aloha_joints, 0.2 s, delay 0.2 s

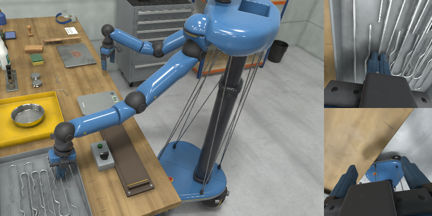R joints -21 48 66 0 -114 21, 638 3 964, 0 0 -100, 0 -100 0, 94. L joints 61 57 40 3 -86 76, 423 807 924, 13 13 -98, 68 71 18, 4. Torso joints 648. Camera -113 1382 1879, 20 -76 -62, -94 -34 11
[1.060, 0.990, 0.698, 0.047, -1.508, 1.318, 0.05, -0.373, 0.830, 1.152, 0.000, -1.983, 0.373, 1.00, 0.648]

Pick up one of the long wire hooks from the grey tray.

[1.058, 0.982, 0.709, 0.043, -1.503, 1.319, 0.00, -0.373, 0.830, 1.152, 0.000, -1.983, 0.373, 1.00, 0.648]
